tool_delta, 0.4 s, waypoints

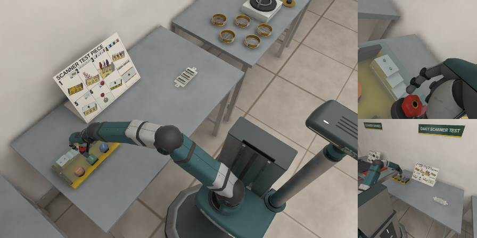R -400 1202 585, 0 100 0, -93 0 38, 17, tips -1 24 125, 30 68 125, 6 44 73. Base. Camera 1301, 4 85 53, 100 -5 0

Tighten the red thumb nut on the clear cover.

R500500500501500500483t506514499i496487498m500500499 B500500500
